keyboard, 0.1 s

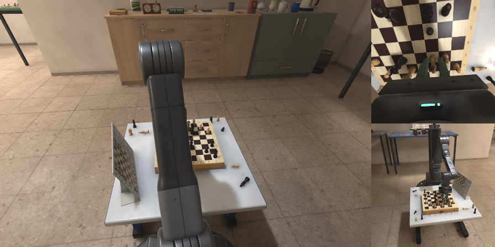R -51 597 717, 0 100 0, -100 0 -9, 25. Base. Camera 1075, 0 61 79, 100 0 0

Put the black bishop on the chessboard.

> a3 r14 w1
